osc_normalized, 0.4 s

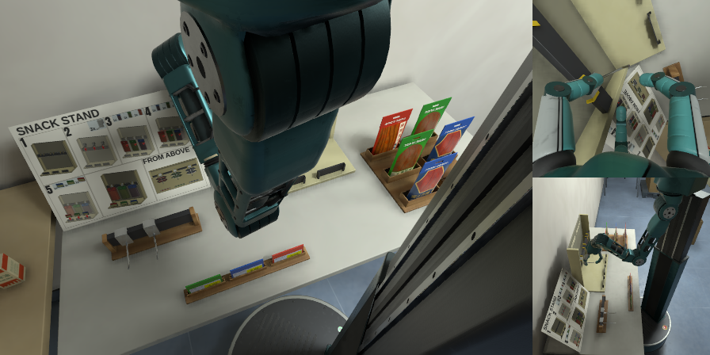R 371 -285 259, 15 -16 -97, 24 96 -12, 64, tips 0 -39 153, 34 20 152, -37 21 152. Base. Camera -6 175 765, 31 -54 -79, -89 -46 -3

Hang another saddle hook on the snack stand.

[0.193, 0.455, -0.323, 0.029, -0.034, 0.017, 0.17, 0.000, 0.000, 0.000, 0.000, 0.000, 0.000, 0.000, 0.000, 0.000, 0.000, 0.000, 0.000]
